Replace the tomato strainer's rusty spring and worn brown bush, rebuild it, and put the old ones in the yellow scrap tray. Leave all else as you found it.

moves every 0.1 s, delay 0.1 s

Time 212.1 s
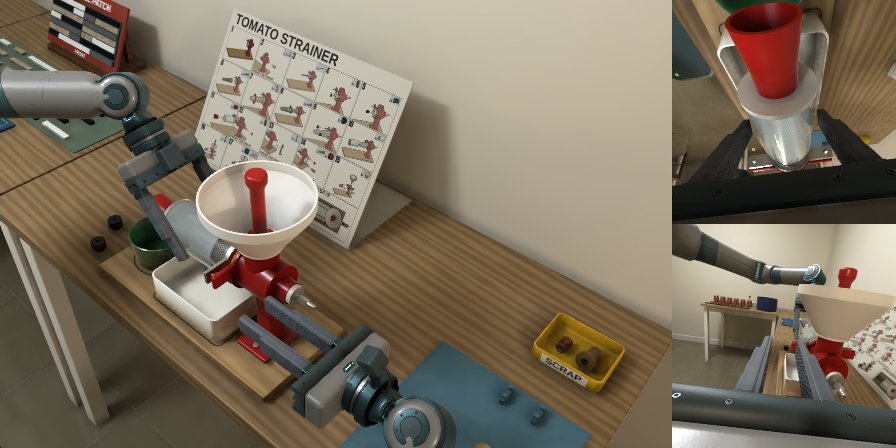C541 R476667398425500566566500575034e507705280 L452686452548578460565499576096e335632469

L487476509
L477462517502501501503
L468454525504502502491e481475498
L457458536510506506500e483472498
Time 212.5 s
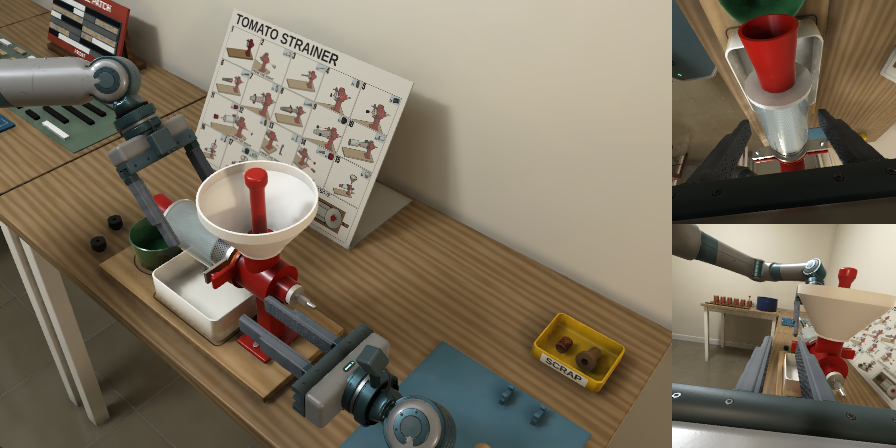C541 R476667398424500566566500576034e507705280 L447679456548579461565498576099e332629469

L448469544516511509490e485470498
L441482550521515513500e489474498
L438494553524517515491
L438508554526517516500
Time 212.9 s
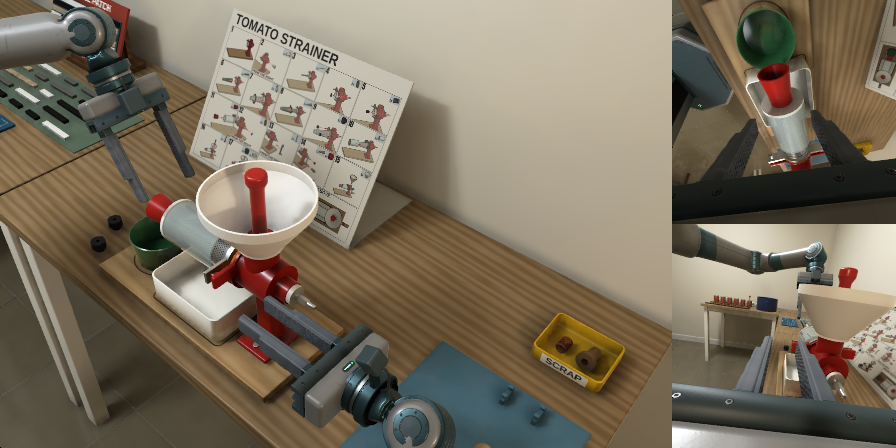C541 R476667398424500566566500576034e507705280 L431670470536588470574493567069e326620468

L440522552527518516491
L442535551527518517500
L445543548527518517491
L450551542527518517500
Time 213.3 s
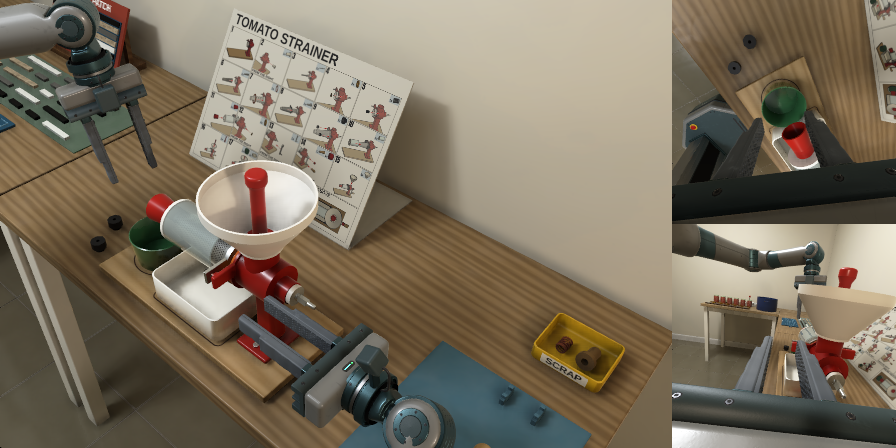C541 R476667398424500566566500576034e507705280 L413676486517598492586489549051e321618467

L456558536528518516492e487512495
L463564527527518516500e491516496
L470566520526518515496e497518498
L478557513522515513500
